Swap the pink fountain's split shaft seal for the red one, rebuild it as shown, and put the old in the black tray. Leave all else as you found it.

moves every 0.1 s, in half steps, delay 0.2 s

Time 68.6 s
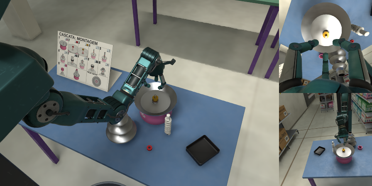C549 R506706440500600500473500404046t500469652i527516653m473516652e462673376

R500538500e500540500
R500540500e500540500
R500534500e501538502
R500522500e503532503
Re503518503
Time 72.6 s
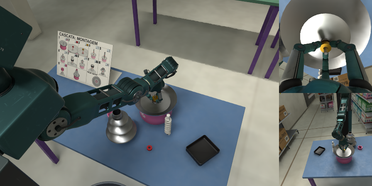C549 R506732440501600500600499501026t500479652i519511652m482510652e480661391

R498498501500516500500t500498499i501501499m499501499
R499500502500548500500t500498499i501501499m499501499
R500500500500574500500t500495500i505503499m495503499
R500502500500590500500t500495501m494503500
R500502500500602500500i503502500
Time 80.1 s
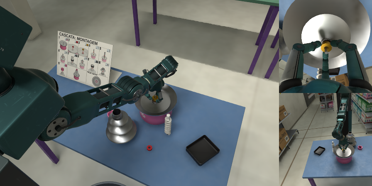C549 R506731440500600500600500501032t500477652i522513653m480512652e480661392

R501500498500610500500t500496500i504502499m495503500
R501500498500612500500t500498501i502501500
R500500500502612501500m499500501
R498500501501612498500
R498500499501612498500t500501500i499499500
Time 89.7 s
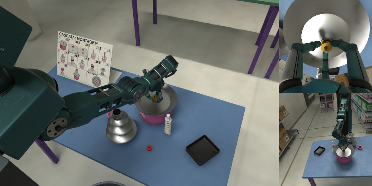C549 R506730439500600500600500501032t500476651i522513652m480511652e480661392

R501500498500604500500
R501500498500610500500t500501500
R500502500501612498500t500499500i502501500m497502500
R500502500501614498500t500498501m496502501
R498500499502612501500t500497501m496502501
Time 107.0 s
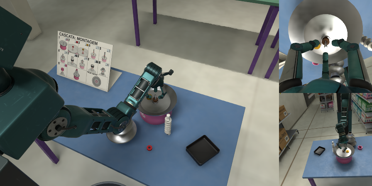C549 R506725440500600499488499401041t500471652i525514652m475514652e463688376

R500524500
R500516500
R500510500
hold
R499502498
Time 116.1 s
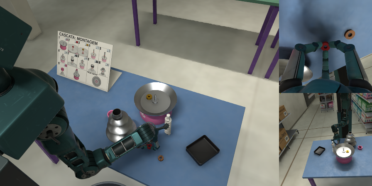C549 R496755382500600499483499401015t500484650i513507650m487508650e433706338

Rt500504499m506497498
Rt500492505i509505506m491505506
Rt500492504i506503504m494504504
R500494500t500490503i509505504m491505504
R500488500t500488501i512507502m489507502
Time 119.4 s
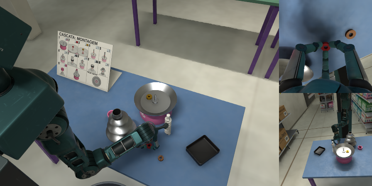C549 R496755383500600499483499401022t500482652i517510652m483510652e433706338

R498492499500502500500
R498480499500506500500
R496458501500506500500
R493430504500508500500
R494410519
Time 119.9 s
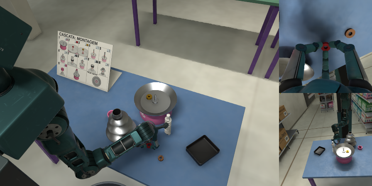C549 R495753383500600499481499402022t500482651i517510652m483510652e433706338

R500404540
R509408559
R515414574499498502500
R519422583499496502500
R519432589500494500500
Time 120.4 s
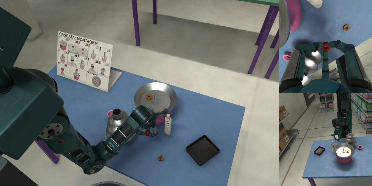C549 R495731390501600499478499403022t500482651i517510652m483510652e442705344

R521442594502494501500
R524452601502494501500
R524466606500494500500
R525482610500492500500
R524502601
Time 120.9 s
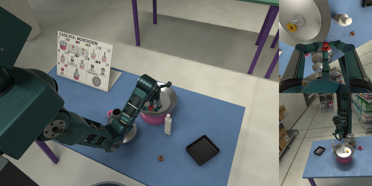C549 R501714415500600499482499402022t500482651i517510652m483510652e459696363

R518524585502494499500
R512534558
R506532529
R502528509502498499500
R499528502
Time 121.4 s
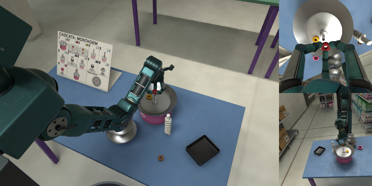C549 R506716439499600498488498401022t500482651i517510652m483510652e465686377

R500522500
hold
hold
hold
R499506498
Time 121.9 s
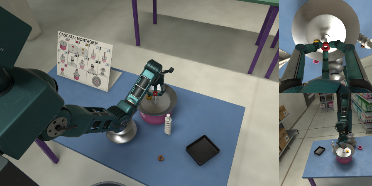C549 R506721440500600499489499401022t500482651i517510652m483510652e464687377

R499512498
R498514499
R498514499
hold
R498504499
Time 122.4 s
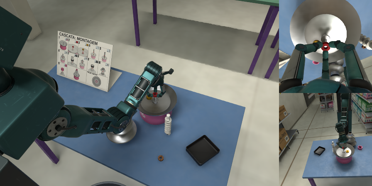C549 R506724440500600499489499401022t500482651i517510652m483510652e464688376

hold
hold
R498510499
R500520500
R498530499
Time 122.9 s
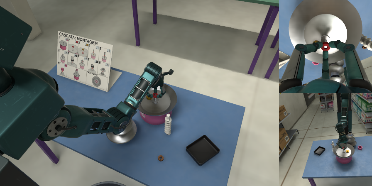C549 R506724440500600499489499401022t500482651i517510652m483510652e463688376

R498532499
R498528499
R498522499
R498516499
R498514499
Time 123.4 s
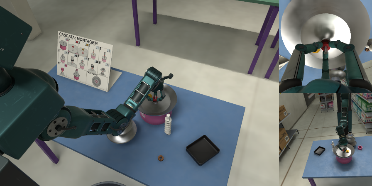C549 R506732440500600499489499401022t500482651i517510652m483510652e462690374

R498510499
hold
hold
Rt500505498i492496496m508496496
Rt500501500i500500501m500500501
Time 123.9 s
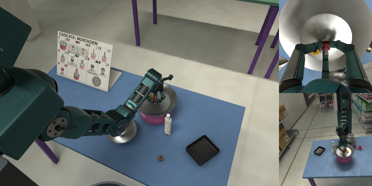C549 R506734440500600500489500401022t500482651i517510652m483510652e462690374

Rt500499500i501500500m499500500
Rt500498500i501501500m498501500
R498496499t500498499i501501499
R498482499t500497500i502501500m497502500
R500472500500496500500t500491500i508504500m492504500
R500468500500490500500t500491501i508505501
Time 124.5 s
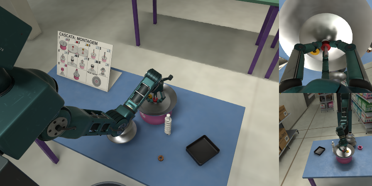C549 R506734440500600499489499401027t500479652i519511652m481511652e462690374

R500468500500480500500i506504501m494504501
R502470501500470500500
R502470501500464500500
R500470500500464500500t500499500
R500470500500464500500
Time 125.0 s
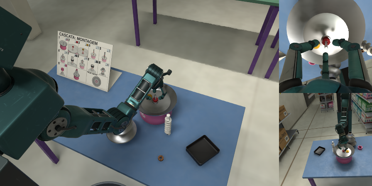C549 R506726440500600499503499400045t500470652i527516653m474515652e464688376

R497474503499462502500
R491482508499462502500
R486490512500464500500
R480496517500464500500
R478498518500464500500
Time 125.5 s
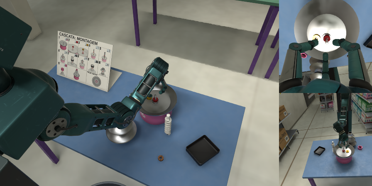C549 R505719441500600500537500407046t500469652i527516653m473515653e469683379

R478500516500464500500
R479502514500464500500
R483508514499466502500
R489516509499470502500
R495516503500478500500
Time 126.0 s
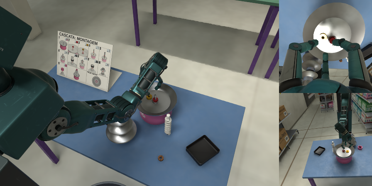C549 R500719445501600500566499425046t500469652i527516653m473515653e469679383

R498512499500486500500
R500508500
hold
R500500500
hold
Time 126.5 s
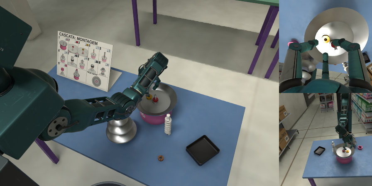C549 R498722446500600500578500438046t500469652i527516653m473515653e470677386

R500502500
R501510498
R501520498
R501534498
R500544500
R500544500
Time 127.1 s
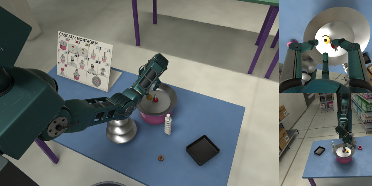C549 R498724446500600500578500438046t500469652i527516653m473515653e470677385

R500540500
R500528500
R500518500
hold
R500504500
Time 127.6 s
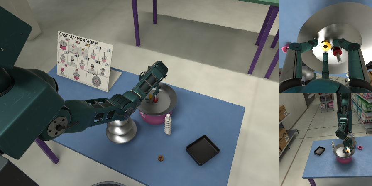C549 R498735446500600499578500438046t500469652i527516653m473515653e469678385

hold
Rt500505500i495497500m505497500
Rt500511500i490494500m510494500
Rt500511500m510494500
Rt500503499i495497498m505497498
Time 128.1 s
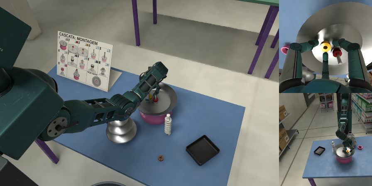C549 R498735446501600500578499437042t500471652i526515653m475515653e469678385

Rt500508495i487493493m512493493
Rt500517491i477487486m522487486
Rt500521489i473485483m526485483
hold
R498496499
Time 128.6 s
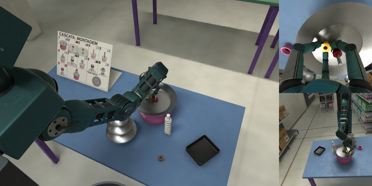C549 R498736446500600500578499437026t500478651i518511651m482511651e469678385

R498484499i475485484
R500474500
R500472500
R500478500
hold
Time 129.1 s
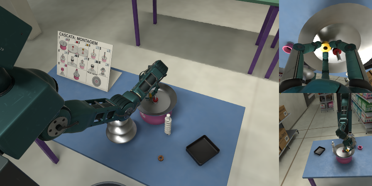C549 R498732446500600500578500438026t500479651i518511651m482511651e469678384

hold
hold
R500488500
R500472500
R500454500
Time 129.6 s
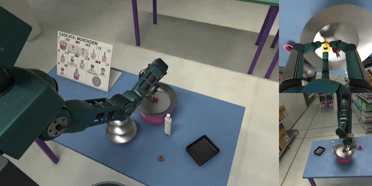C549 R498730446500600500578500437026t500479651i518511651m482511651e469678385

R502446499
R514454490500506500500
R526470477500510500500
R535488469500514500500
R536502471500514500500
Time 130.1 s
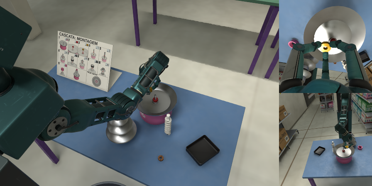C549 R500719444501600500576499435026t500479651i518511651m482511651e471677385

R524514482
R511518493498504499500
R502512499
R499504502500500500500
hold
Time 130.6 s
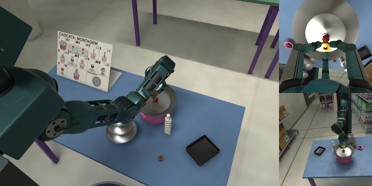C549 R506721439501600499571499429026t500479651i518511651m482511651e473678381

R500498500
hold
hold
R500502500
R502508501
R504512501i475485484m524484484
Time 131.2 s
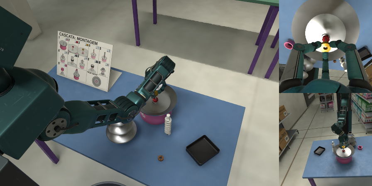C549 R506721440501600500571499430026t500479651i518511651m482511651e473678381

R503512503i475485484m524484484
R501510502i475485484m524484484
R500510500i475485484m524484484
R500508500i475484484m524484485
Ri475484484m524484485
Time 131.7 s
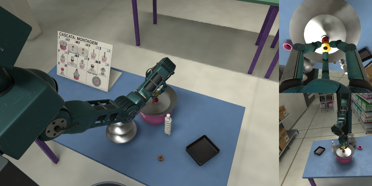C549 R507723440500600500571499430026t500479651i518511651m482511651e474678381

Ri475484484m524484485
Ri476484484m524484484
R500500500500498500500i476484484m524484484
R499504502500490500500i476484484m524484484
R499508502500482500500i476484484m524484484
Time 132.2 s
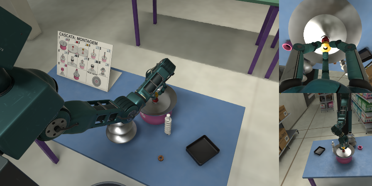C549 R507724440500600499571499430026t500479651i518510651m482511651e473678381

R500512500500476500500i476484484m524484484
R500514500500472500500i476484484m524484484
R500512500500472500500i476484484m524484485
R500510500500472500500i476484484m524484484
R502506501500452500500i476484484m524484484
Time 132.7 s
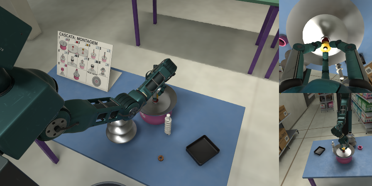C549 R507727440501600499582499443026t500479651i518510651m482511651e475675383

R502502501500434500500i476484484m524484484
R499502502500452500500i476484484m524484484
R501506502500480500500i476484484m524484484
R502510501i476484484m524484484
R502512501i476484484m524484484
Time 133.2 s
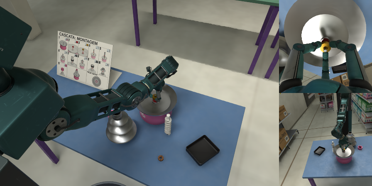C549 R506729440501600500598499482026t500479651i518510651m482511651e478666389

Ri476484484m524484484
Ri476484484m524484484
Ri476484484m524484484
Ri476484484m524483484
R502504501500508500500i476484484m524483484
R504504501500544500500i476484484m524483484
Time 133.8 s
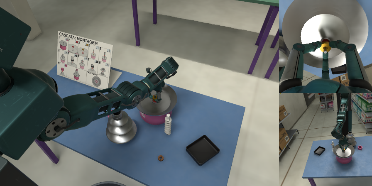C549 R506730440501600500599499483026t500479651i518510651m482511651e479665389

R504504501500580500500i476484484m524483484
R504504501501598498500i476484485m524483485
R504504501501604498500i476484484m524483484
R501504502500604500500i476484484m524483484
R501504502500604500500i477484484m524483484
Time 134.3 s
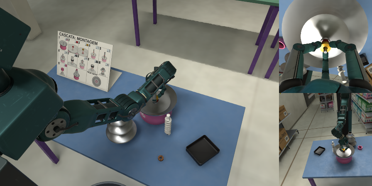C549 R507730440501600499574499433026t500479651i518510651m482511651e474676383

R502504501502602501500t500519491i476484485m524483484
R502504501502602499500i476484485m524483484
R502504501501604498500i476484485m524483484
R501502502501596498500t500514493i482488489m519487489
R501502502501562498500t500505498i493495497m507495497
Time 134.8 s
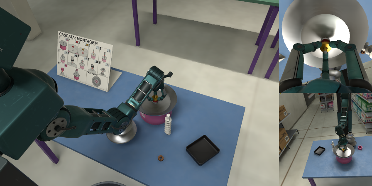C549 R506730440500600499499499400026t500479650i518510651m482511651e464688375

R501500502t500499500i500500499m499500500
R501500502500506500500t500498500i501500500
R499502502502496501500t500498500m499501500
R499502502500456500500t500498500i501501500m499501500
R500500500500414500500t500498500i501501500m498501500
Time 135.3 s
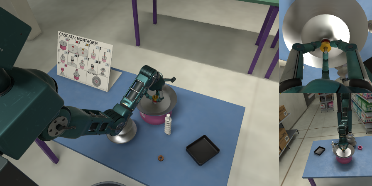C549 R507730440500600499455499411030t500477651i520512651m479512652e460690375

R502500501500392500500
R502500501502388501500
R502500501501386502500t500498501i503501500m498501500
R500500500499386502500t500497501m498501500
R500498500500388500500t500497501i503502500m498501500
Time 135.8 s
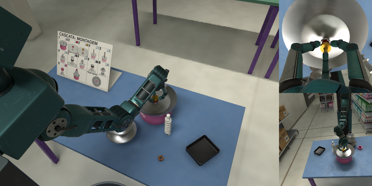C549 R507731440501600499535499406034t500475651i522512651m477513652e467686376

R500498500500392500500t500500501i499500501m501499501
R500498500499404502500t500505501i494496501m506497501
R499500502499418502500t500501500i500500501m500500501
R499500502500430500500t500507498i492495497m509495497
R500498500500454500500t500501500i497499500m501500500
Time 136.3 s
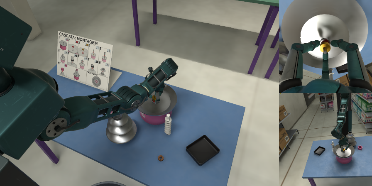C549 R507730440501600500597499476034t500475652i521512652m478513653e477669387

Rt500505499i493496498m507496498
Rt500512495i486492493m517490491
R500500500t500516493i482489489m522487488
R500500500500504500500
R500500500500526500500m519489489
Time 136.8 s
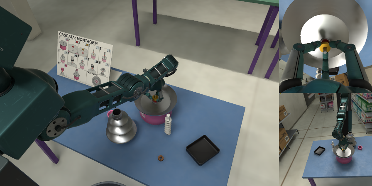C549 R507730440501600500600499503027t500477652i517510651m481511652e481658393

R500500500500554500500
R500500500500570500500i484491491
R500500500500586500500
R500500500500600500500
R500500500501610498500t500515493i482490490m521487488
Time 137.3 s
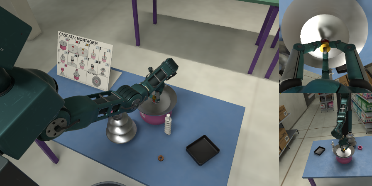C549 R507731440501600499593499463026t500478652i517510651m481511652e478668387

R498500501501612498500t500517492i479488488m523486486
R498500501502612499500t500520490i477487485m526484483
R498500501502612501500i475486484m527484483
R498500501500612500500t500520490
R498500501500608500500t500517492i478488487m523486486
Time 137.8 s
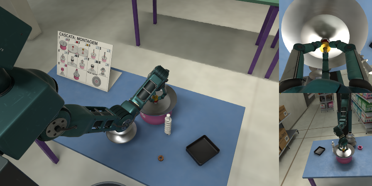C549 R507731440500600499517499401026t500478651i517510651m481511652e467686376

R499500504501574498500t500507497i490495495m510494495
R499500504501532498500t500499500i500500501m499500500
R499500504498508499500i501500500
R499502502498498499500t500498500i501501500m499501500
R499502502498462499500t500498500m499501500
